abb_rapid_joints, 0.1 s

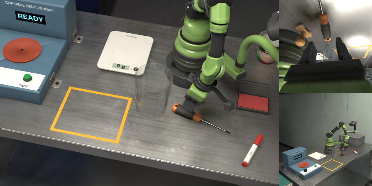R joints -60 42 121 -28 38 126, 140 180 96, 1 -31 -95, 87 47 -14, 54. Camera 869 899 1125, -41 -57 -71, -84 55 5
MoveAbsJ [-59.6,42.0,121.3,-27.6,38.4,126.4], vmax, fine, tool0;
g_MoveTo 54.0;

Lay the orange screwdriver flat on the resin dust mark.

MoveAbsJ [-59.3,43.8,121.6,-28.2,36.0,128.0], vmax, fine, tool0;
